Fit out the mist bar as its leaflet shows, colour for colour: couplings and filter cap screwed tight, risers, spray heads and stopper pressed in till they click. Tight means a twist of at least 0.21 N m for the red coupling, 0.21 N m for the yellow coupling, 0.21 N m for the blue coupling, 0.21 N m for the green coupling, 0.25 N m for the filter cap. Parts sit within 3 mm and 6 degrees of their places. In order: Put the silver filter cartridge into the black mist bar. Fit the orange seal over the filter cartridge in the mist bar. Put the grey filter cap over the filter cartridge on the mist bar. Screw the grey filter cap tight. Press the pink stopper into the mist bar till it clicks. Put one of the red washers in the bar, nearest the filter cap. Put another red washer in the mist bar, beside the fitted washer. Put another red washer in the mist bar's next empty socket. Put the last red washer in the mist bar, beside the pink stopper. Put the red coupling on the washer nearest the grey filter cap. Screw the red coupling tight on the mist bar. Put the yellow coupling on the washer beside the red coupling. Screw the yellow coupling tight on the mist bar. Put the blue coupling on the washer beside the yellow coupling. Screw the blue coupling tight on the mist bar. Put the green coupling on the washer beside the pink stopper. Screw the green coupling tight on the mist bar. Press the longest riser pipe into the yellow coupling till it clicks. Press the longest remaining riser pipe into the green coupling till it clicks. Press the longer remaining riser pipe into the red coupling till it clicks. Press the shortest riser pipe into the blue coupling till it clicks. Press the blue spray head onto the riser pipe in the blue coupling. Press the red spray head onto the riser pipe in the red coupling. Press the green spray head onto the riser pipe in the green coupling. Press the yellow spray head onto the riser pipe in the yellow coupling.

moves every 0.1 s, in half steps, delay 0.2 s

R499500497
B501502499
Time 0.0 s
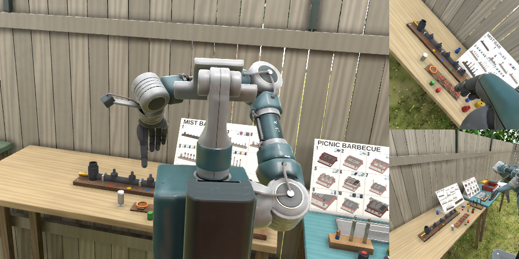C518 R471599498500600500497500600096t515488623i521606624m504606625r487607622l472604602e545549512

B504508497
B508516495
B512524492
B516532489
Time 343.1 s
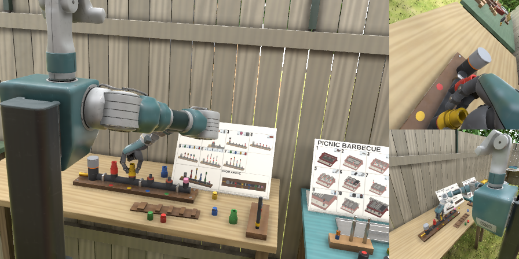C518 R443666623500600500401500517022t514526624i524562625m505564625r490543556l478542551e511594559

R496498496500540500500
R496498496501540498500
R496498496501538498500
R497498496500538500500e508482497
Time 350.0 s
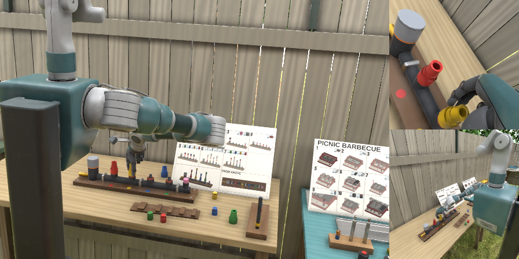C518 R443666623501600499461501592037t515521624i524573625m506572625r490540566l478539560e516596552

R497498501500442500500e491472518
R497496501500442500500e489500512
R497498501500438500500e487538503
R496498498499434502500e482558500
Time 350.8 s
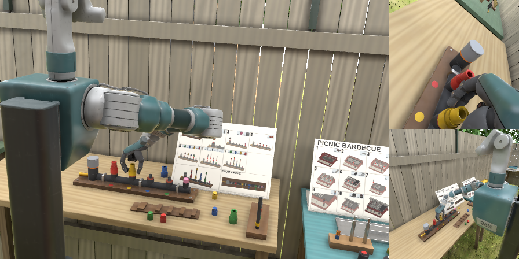C518 R444666623500600500402500522037t515521624i524573625m506573625r490540566l478539560e513593558

R496500498500400500500e419498562
R498500499501400498500e412490563
R498498499501402498500e409488557
R499498497499402497500e407486552
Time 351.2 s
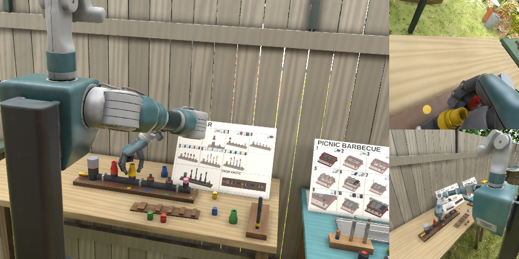C518 R443666623499600500411499455037t515521624i524573625m506572625r490540566l478539560e499596568

R499498497500410496500e417482541
R500498500500430496500e436486528
R500498500502456496500
R503500499501480498500
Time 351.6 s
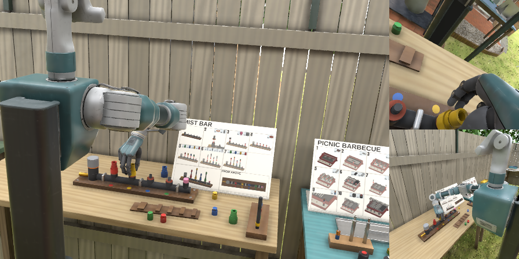C518 R443666623499600500459499409037t515521624i524573625m506572625r490540566l478539560e483593578

hold
R499500497
hold
Rt500504500i500496500m500495500
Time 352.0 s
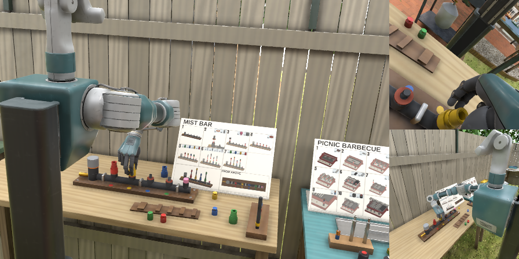C518 R443666623499600500478500403037t515521624i524573625m506572625r490540566l478539560e478592580

hold
Ri500496500m500495500
Rt500499500i500496500m500495500
Ri500496500m500495500
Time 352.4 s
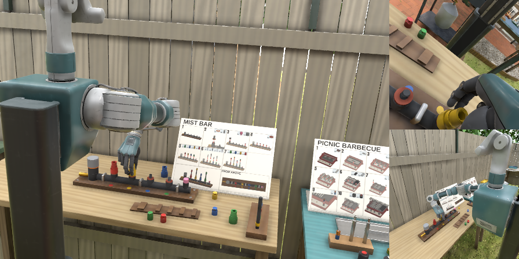C518 R443666623500600500477500403031t515523624i524570625m506569625r490540566l478539560e478592580

Ri500496500m500495500
Ri500496500m500501500
Ri500495500
Rt500504500i500498500m500497499
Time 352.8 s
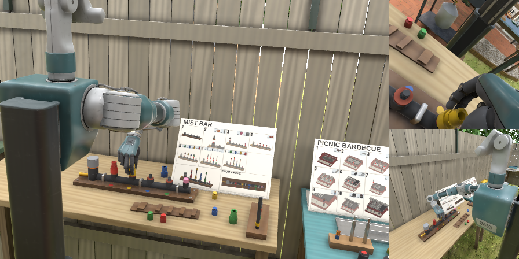C518 R443666623500600500477500403028t515522624i524565625m507565626r490540566l478539560e478592580

Rt501517497i499493498m499490497r500500498l501500498
Rt502527492i498487495m499485494r500500497
R498500499501502498500t502523493i498489496m499488495l501500497
R496500498501508498500t502523493i498487496m500486495r500500497
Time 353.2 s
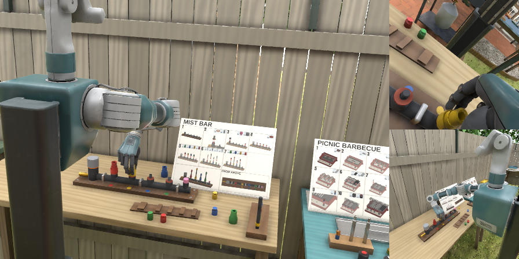C518 R443666623500600500477500403025t515524624i524564626m506564625r490540565l479539559e478592580

R497500496500514500500r500500497l501500497
R497500496500522500500
R498500499500530500500i498488496r500500497l500500498
R498500499500536500500t503527491i498487495m499485493l500500498
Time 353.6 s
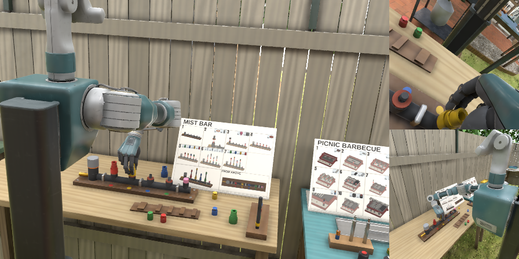C518 R443666623500600500471500404023t515525624i524563625m507564626r490540562l479539556e479592580

R498500499502540501500t503530490i498486495m498483493r500501497l500500498
R498500499502540501500t504533488i497484494m498482492l500501498e531500487
R498498499500540500500r500501498
R498498499500540500500l500501499
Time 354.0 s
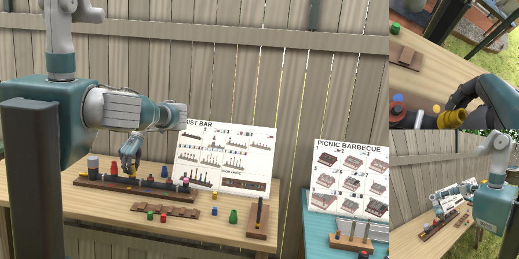C518 R443666623500600500447500415023t514525624i524562625m506564626r490540559l479539553e485594577

R496500498500540500500i498484494r499501498l500501499
R496498498500540500500
R496498498500540500500
R498500499502540501500r500502499l500501499
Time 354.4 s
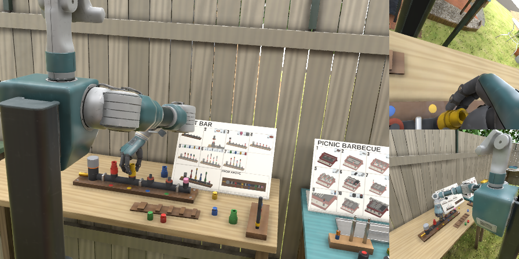C518 R443666623500600500425500434023t515525624i523562625m505563626r490541557l479541552e492594574

R498500499502540501500e536498478
R496498498500540500500
R498498499500540500500
R498500499500540500500
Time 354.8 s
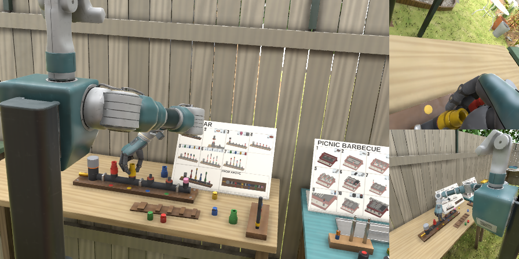C518 R443666623500600500409500458022t515525624i524562625m505563626r490543556l478542551e499594569

R499500497501540498500
R498500499501540498500
R498500499500540500500
R499500497502540501500e526490480
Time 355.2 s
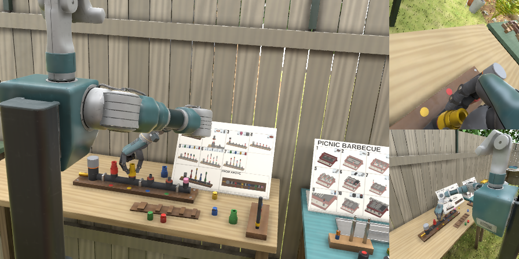C518 R443666623501600500401501485022t515525624i524562625m505563626r490543556l478542550e506594564

R499500497502540501500
R499500497500540500500
R499500497500540500500
R498500499501540498500m501481491
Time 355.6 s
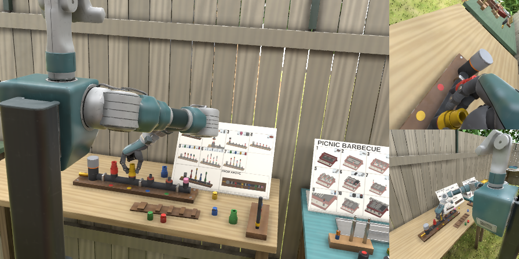C518 R443666623500600500401500514022t515525624i524562625m505564626r490543556l478542550e511592560

R499500497501540498500
R499500497500540500500e511474496
R499500497500540500500e510472498
R499500497499540497500
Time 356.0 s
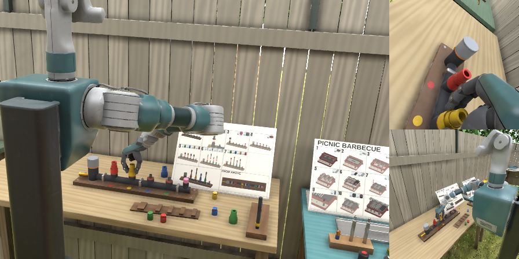C518 R442666623500600500409500542022t514525624i524562625m508564626r490543556l478542550e515590557

R499500497499540497500
R500500496498540499500
R500500496500540500500
R498500495501542498500
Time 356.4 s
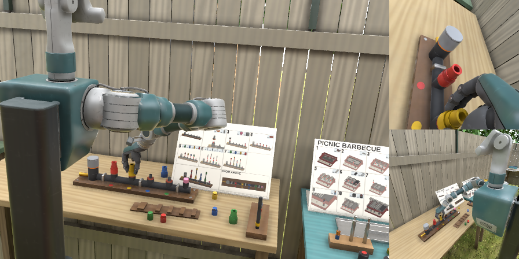C518 R442666624500600500425500566022t513525624i524562625m509564626r490543556l478542550e516585557

R500500496501542498500t507532488i497486495
R499500497499540497500
R499500497499540497500
R497500496499542497500
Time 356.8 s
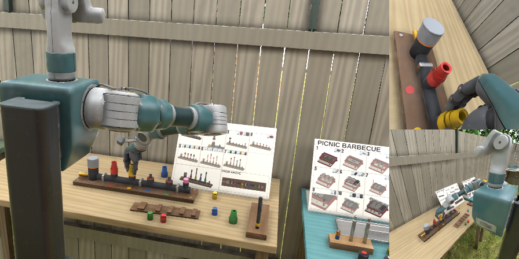C518 R442666624499600501447499585022t513526624i524562625m509565626r490543556l478542550e517589555

R498500495500542500500
R498500495500540500500
R498500495499540497500t507532488m497479490
R497500496499540497500
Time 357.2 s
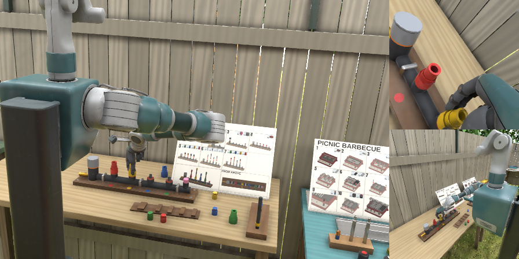C518 R443666624499600501473499596022t514526624i524562625m509565626r490543556l478542550e516595554

R497500496499540497500e479516514
R496500494498540499500e477514515
R496500496498540499500e476516517
R496500496499542497500
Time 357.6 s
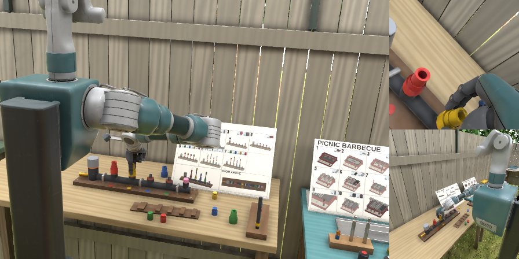C518 R443666624500600501501499600022t516526624i524563625m509564626r490543556l478542550e513600555

R496500496499542497500
R496500496498540499500
R496500496498538499500
R496500496498534499500
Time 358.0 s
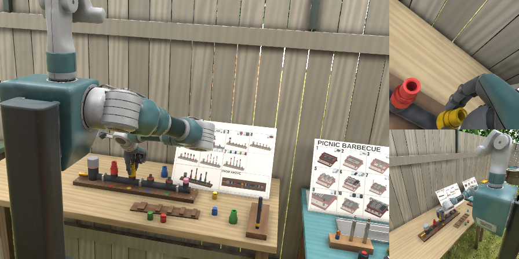C518 R443666624500600501531499595022t517526624i524563625m509564626r490543556l478542550e508603558

R496500496499528497500
R496498496499522497500
R496498496498514499500e488500510
Rm496479489
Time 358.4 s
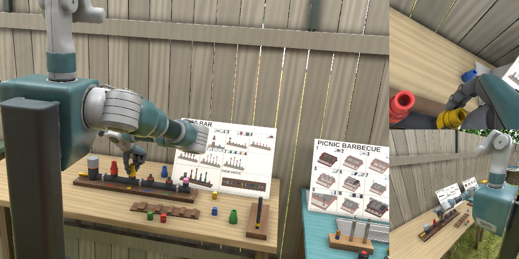C518 R443666624500600501551499586022t517526624i524563625m510564626r490543556l478542550e503607560

hold
hold
R494498495500504500500
R494498495500508500500
R494498495498512499500
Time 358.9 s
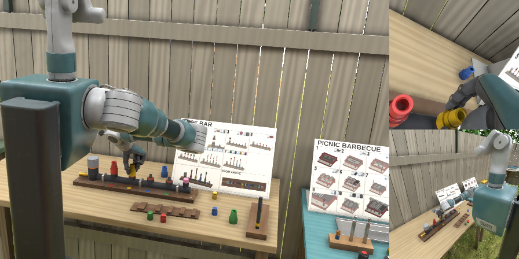C518 R443666624500600500555500584023t517526624i524563625m510564626r490543556l478542550e501607561

R494498495498516499500
R494498495498522499500i498486495m495478489
R494498495498524499500
R494498495498526499500
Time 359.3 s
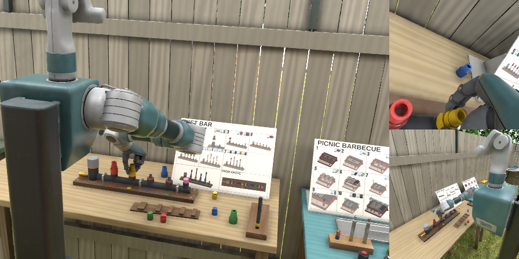C518 R443666624500600501562500579022t517526624i524562625m510564626r490543556l478542550e500608562

R493498496498526499500i497487496m493477488
R493498496498526499500
R494498495498526499500
R496500496500526500500t508532487m494476487e477504511
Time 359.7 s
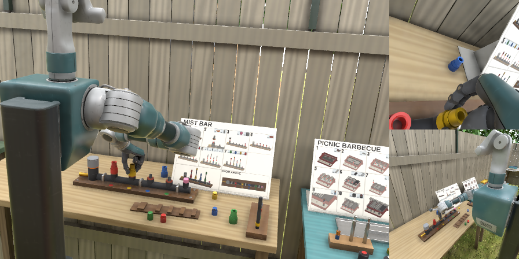C518 R443666624500600500575500566022t515526624i525562625m512564626r490543556l478542550e495611564

R496500496500526500500
R496498496498524499500m496477488
R496498496498520499500i497487495m502482491
R495498497498516499500i496486494m505487494
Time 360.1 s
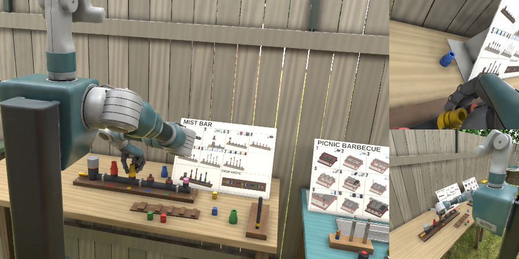C518 R443666624500600501586500552021t515526624i525562626m503563625r490543556l478542550e491612565

R496498498498512499500
Rt507530488i496484494m502483492
R496498500
hold
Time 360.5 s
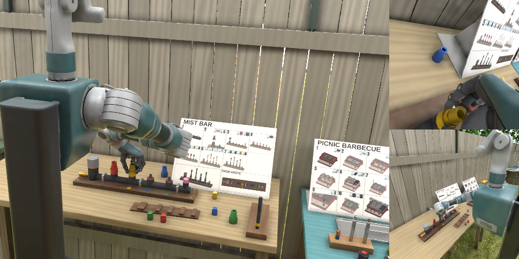C518 R443666623500600500591500542021t516527624i526564625m505563625r490543556l478542550e488613566

hold
Rt505523492i496488496m501486494
Rt502508498i499496499m501495498
Rt500499500i500501500m500501500
Rt500499500i500501500
Rt501498500i500502500m500502500
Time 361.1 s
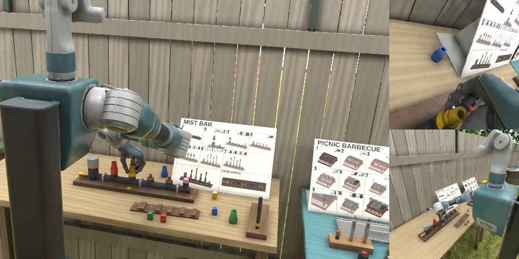C518 R443666624501600500591499541022t515526624i526564626m504563625r490543556l478542550e488613566

Rt501498500i500502500m500502500
Rt500495500i500506500m500505500r500499501l500499501
Ri498507500m501508500r500499502l501497503
R498500499t499497501i498505500m502508500r500498506l500499504
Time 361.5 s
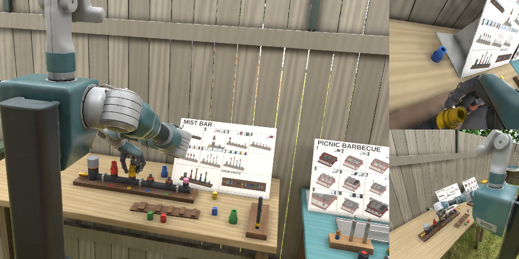C518 R443666624500600500591500541027t516524624i527567626m504566625r490543556l478542551e488613566

Rt500500501i498502500m502504500r500499504l501498504
Rm502500500r500499507l500499505
Rt500501500r500499505
Rl500500504
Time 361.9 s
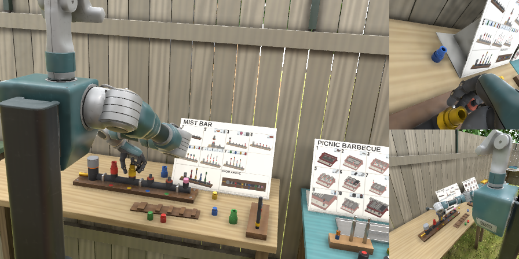C518 R443666624500600500591500541037t515521625i524573626m505574625r490541561l478540555e488613566

Rr500500502l501500502
Rr500500501
hold
R498500499500494500500
R498500499500486500500
R497498496500476500500
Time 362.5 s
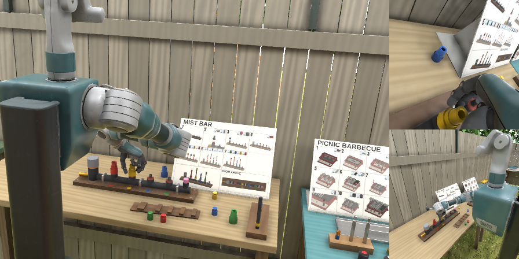C518 R443666624500600500591500541036t515521624i524573626m506572625r490540566l479539559e488613566

R497498496501468498500
R497500496500464500500
R498500499500462500500
R498498499500462500500e533480492
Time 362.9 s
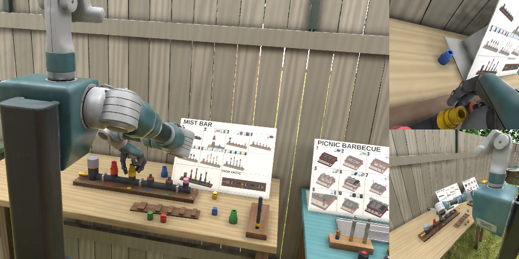C518 R443666623501600500584500555036t515521624i524573626m506572625r490540566l479539559e491612565

R498498499500462500500e531480491
R496500498500464500500e530482488
R496500498502464501500
R496500498500462500500
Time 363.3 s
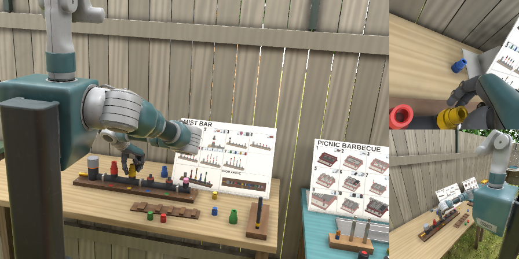C518 R443666623501600500566500575036t515521624i524573626m506572625r490540566l479539559e498609563

R496500498500462500500
R498498499500464500500
R498500499500466500500
R496500498500472500500
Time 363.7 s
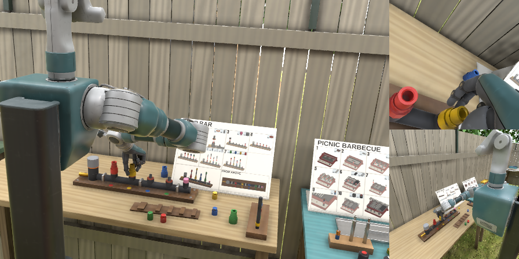C518 R443666624501600500544500590036t515521624i524573626m506572625r490540566l479539559e503606560

R498500499500480500500
R498498499
R498498499502496501500
Re504494500
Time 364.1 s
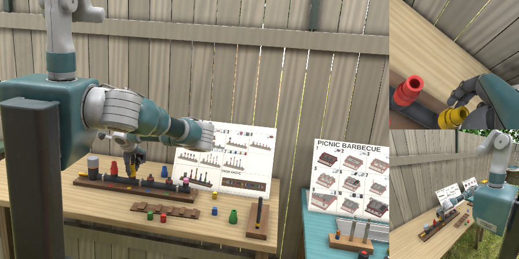C518 R443666624501600500524500597036t515521624i524573626m506572625r490540566l479539559e507604558

hold
hold
Rt500503500i499496500m500497500
Rt500505500i499494500m500495500
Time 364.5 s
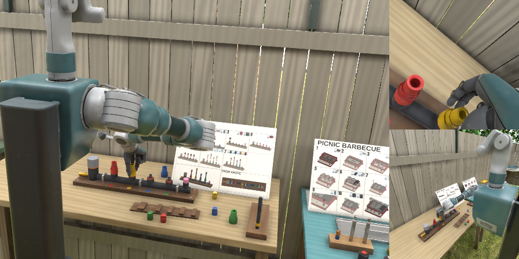C518 R443666624500600501523499597036t515521624i524573626m506572625r490540566l479539559e508603558

Rt500505500i500494500
Rt500505500i500494500m500495500
Rt499500500i500494500m500495500
Rt500506499i499496499m500497499
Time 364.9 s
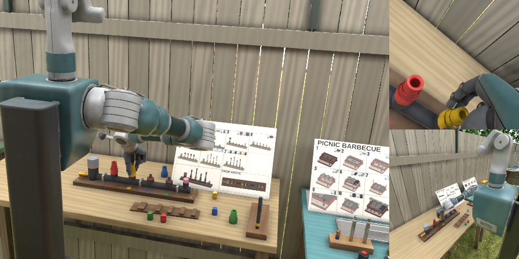C518 R443666624500600501523499597028t515525625i523568626m506568625r490540566l479539559e508603558

Rt501520494i499490497m500492497r500500498l500501498
R497500496t503534487i498485494m499487494r500500497l500500497
Rt504537485i498482494m499484493
Rt503536485i497481493m499483492r500500497l501500498
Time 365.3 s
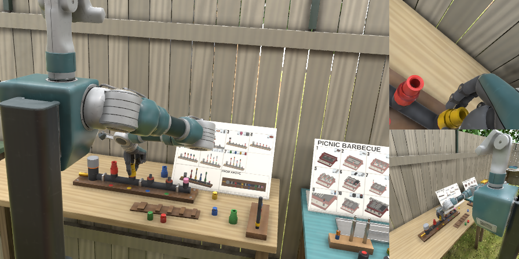C518 R443666624500600501523499597024t516526624i524565626m507566625r490540565l479539558e508603558

Rr500500497l501501498
Rt502528490i497485495m500486495l501501498
Rt502525491i497486495m500488495r500500497l500500498
Rl500500498
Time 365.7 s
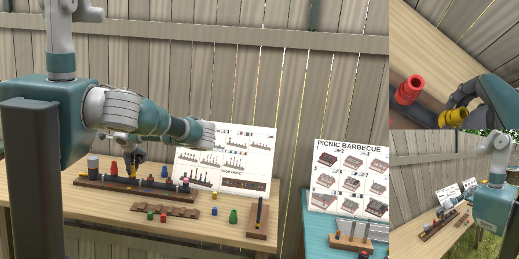C518 R442666624500600501523499597022t516528624i524564625m506566625r490540561l480540555e508603558

R498500499498504499500r500501497l500500498
R499500497498506499500
R499498497500510500500
R499498497500516500500t501526491r499501498l500501499
R499498497500520500500t502529489i498484495m499486494
